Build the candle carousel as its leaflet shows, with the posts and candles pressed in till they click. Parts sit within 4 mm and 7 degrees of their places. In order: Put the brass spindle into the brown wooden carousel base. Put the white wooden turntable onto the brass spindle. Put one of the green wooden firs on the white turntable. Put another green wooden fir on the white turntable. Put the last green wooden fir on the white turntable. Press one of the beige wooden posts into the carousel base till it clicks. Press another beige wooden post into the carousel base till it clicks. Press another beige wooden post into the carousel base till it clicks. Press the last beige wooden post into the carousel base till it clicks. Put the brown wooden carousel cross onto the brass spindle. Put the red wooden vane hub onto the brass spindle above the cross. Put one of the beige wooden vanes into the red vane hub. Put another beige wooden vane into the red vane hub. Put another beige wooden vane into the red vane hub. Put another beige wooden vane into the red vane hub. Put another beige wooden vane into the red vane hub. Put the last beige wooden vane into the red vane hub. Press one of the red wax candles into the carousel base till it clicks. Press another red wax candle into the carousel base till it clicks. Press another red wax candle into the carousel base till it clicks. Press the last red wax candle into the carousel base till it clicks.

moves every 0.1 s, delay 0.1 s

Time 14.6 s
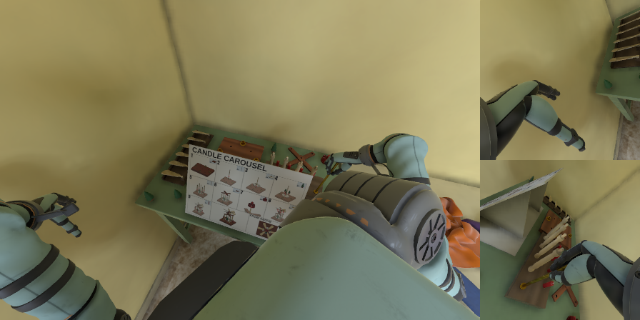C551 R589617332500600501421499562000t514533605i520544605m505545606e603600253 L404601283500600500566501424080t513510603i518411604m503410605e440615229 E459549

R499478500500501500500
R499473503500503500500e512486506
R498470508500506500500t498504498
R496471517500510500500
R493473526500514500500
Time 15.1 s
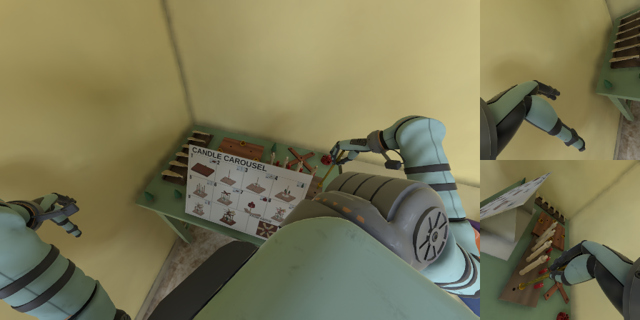C551 R589604336500600501426500567000t514533605i520544605m505545606e610592256 L404601283500600501566501424080t513510603i518411604m503410605e439615229 E459549

R489476535500516500500e509489532
R484481540501517500500e505491538
R480486543501518500500e502492540
R476489543501518500500e499492542
R471492542501518500500e497491542
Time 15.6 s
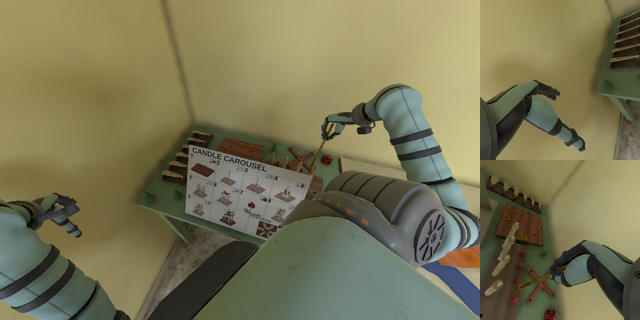C551 R581594357500600500451501587000t513533604i520544605m505545606e614584275 L404602283500600500566501424080t513510603i518411604m503410605e439615229 E459549

R468495540501518500500e494489542
R465499536502517500500e491489541
R462501533502517500500e488488541
R459503531501516500500e485485543
R456503528501515500500e482481543
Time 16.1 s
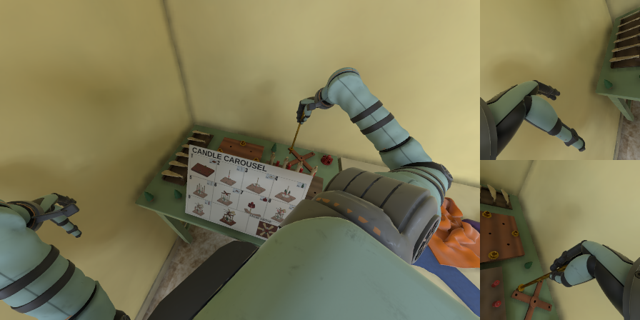C551 R562594378501600500481501598000t513533604i520544605m505545606e611577298 L404602283500600500566501424080t513510603i518411604m503410605e439615229 E459549

R454506525501515500500e478482542
R453507523502515500500
R453507519502514501500
R453507515501514501500e462499537
R453509509501514501500e457512533
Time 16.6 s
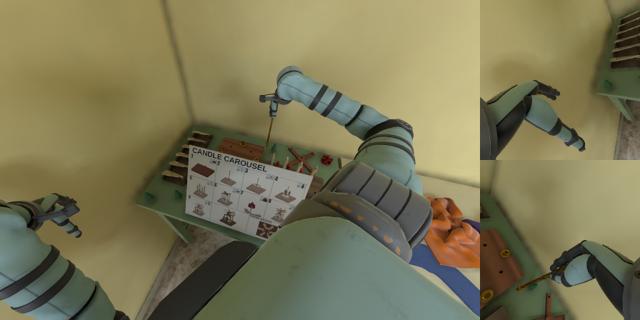C551 R538598391501600500510500599000t513533604i520544605m505545606e598566322 L404602283500600500566501424080t513510603i518411604m503410605e439615228 E459549

R451512504501513501500e454518528
R450514498501511500500e453521522
R452513492501510500500e455521516
R459513486
R468512482
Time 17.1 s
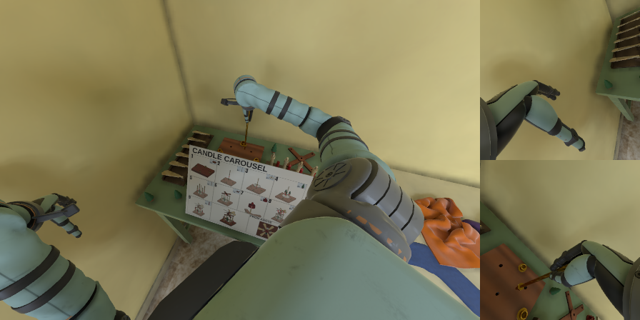C551 R512606391501600500532499595000t513533604i520544605m505545606e573575336 L404602283500600500566501424080t513510603i518411604m503410605e440615228 E459549

R480508483t500505499
R490505487
R496502492
hold
hold
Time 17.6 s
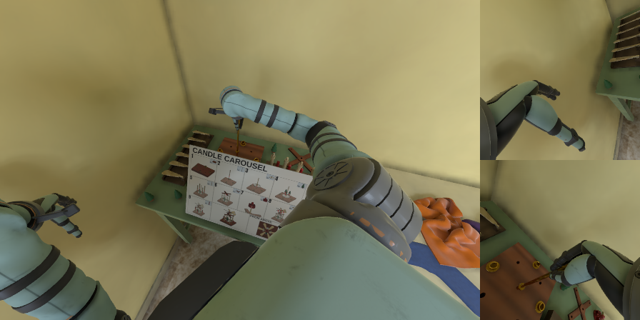C551 R504611385501600501532499595000t514533605i520544605m505545606e566580337 L404602283500600500566501424080t513510603i518411604m503410605e440615229 E459549

hold
hold
hold
R501498498
R501498497
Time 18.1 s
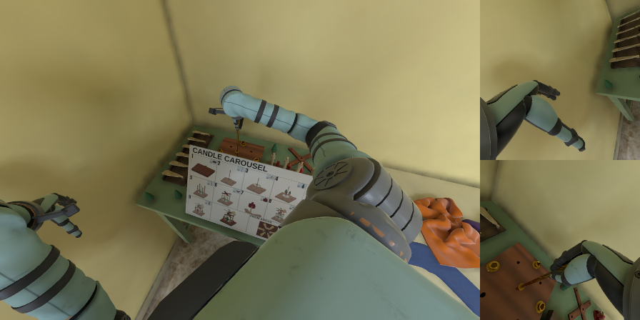C551 R504611385501600500532499595000t514533605i520544605m505545606e566580337 L404602283500600500566501424080t513510603i518411604m503410605e440615228 E459549

hold
hold
hold
hold
hold
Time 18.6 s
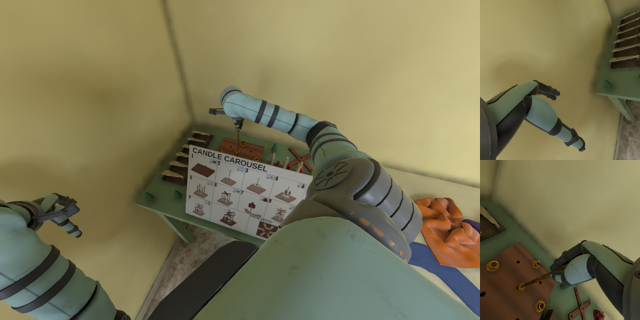C551 R504611385501600500532499595000t514533605i520544605m505545606e567579337 L404602283500600500566501424080t513510603i518411604m503410605e440615228 E459549

hold
R501499502
R502501505
R501502504
R501503501
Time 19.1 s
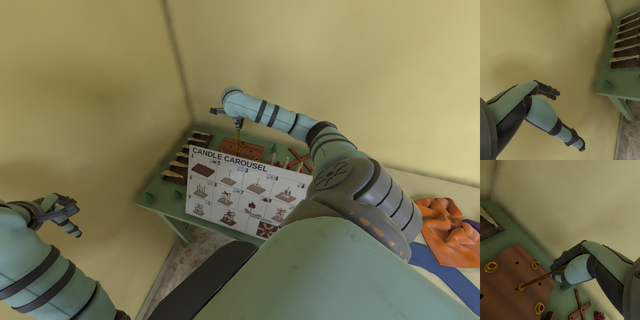C551 R505611387501600500532499595000t514533605i520544605m505545606e567580337 L404602283500600500566501424080t513510603i518411604m503410605e440615228 E459549

R501502499
hold
hold
hold
hold
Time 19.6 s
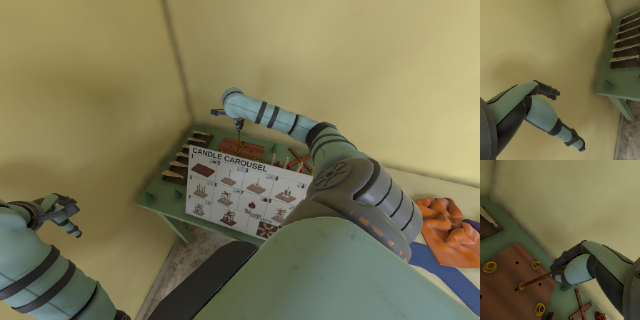C551 R505613387501600500532499595000t514533605i520544605m505545606e567580337 L404602283500600500566501424080t513510603i518411604m503410605e440615228 E459549

hold
hold
R500500497
R501503496
R501505497
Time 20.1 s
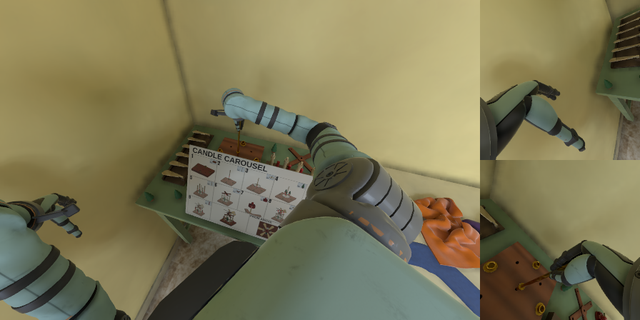C551 R505614387501600500532499595000t514533605i520544605m505545606e567580336 L404602283500600500566501424080t513510603i518411604m503410605e440615228 E459549

R500505498
R499505498
R499507498501500499500
R498508497501500498500
R497508495502500498500
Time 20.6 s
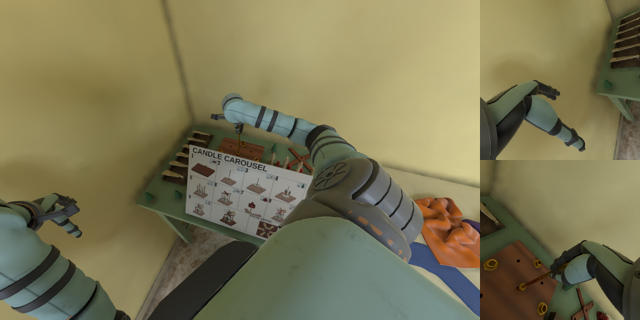C551 R505617387502600502532498595000t513535604i521544605m505542604e567582336 L404602283500600500566501424080t513510603i518411604m503410605e440615229 E459549

hold
R499507498
hold
hold
hold
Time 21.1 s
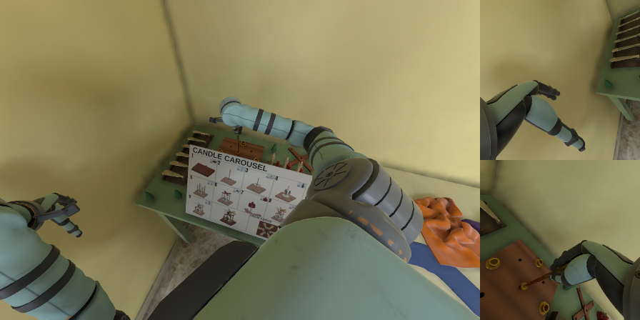C551 R504619386503600502532497595000t513532605i520544605m505540603e566583336 L404602283500600500566500424080t513510603i518411604m503410605e440615229 E459549

hold
R501495499
R500490499
R499487499
R500486498
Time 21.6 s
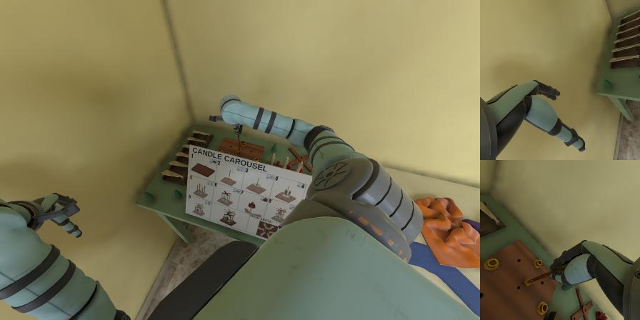C551 R504616386503600502532497595000t513533605i521545606m505542604e566583336 L404602283500600500566500424080t513510603i518411604m503410605e440615228 E459549

R500490498
hold
hold
hold
hold
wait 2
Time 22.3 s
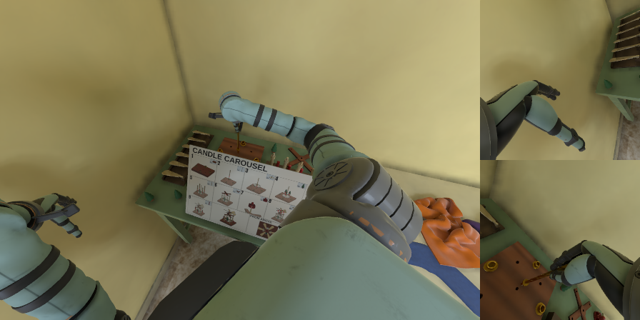C551 R504614386503600503532496595000t513533605i521545606m505542604e566581336 L404602283500600500566501424080t513510603i518411604m503410605e440615228 E459549

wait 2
R499500493
R497503489
R498504491
R500505496
R500506498
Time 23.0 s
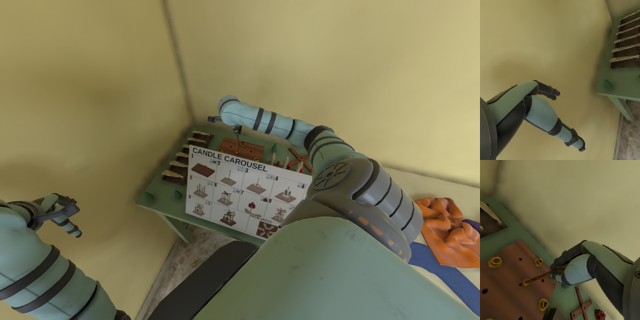C551 R503616383503600503532496595000t513533605i521545606m505542604e566583336 L404602283500600500566501424080t513510603i518411604m503410605e440615229 E459549

R500506498
R500505499
R500504499
R500502498
hold
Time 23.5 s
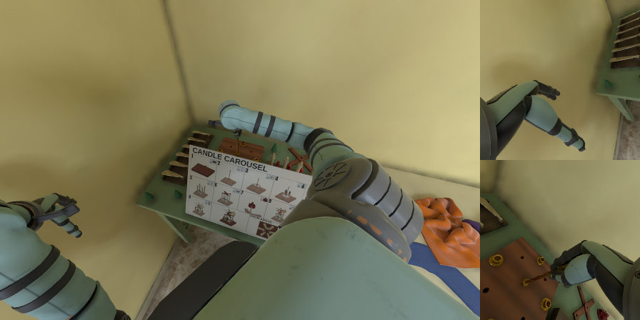C551 R504620383503600503532496595000t513533605i521545606m505542604e566584335 L404602283500600500566501424080t513510603i518411604m503410605e440615228 E459549

hold
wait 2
R500501501499500500500
R500505502498500500500
R501505502497501500500
R501504502
